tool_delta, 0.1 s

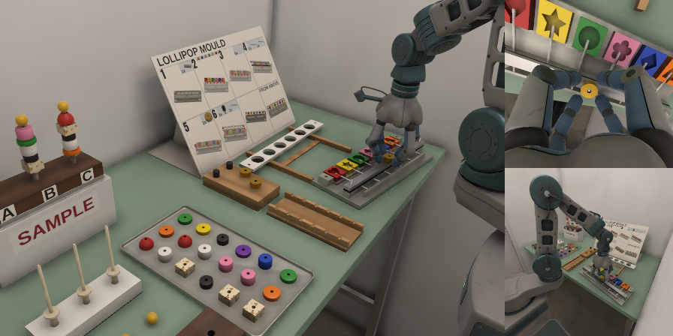R 359 524 946, 0 100 0, 94 0 35, 37, tips 0 -28 158, 28 0 157, 0 28 158, -28 0 158. Base. Camera 1434, 2 52 85, 100 -4 0

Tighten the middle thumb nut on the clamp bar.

R500500500500500500489t500506500i495500500m500494500r506500500 B500500500
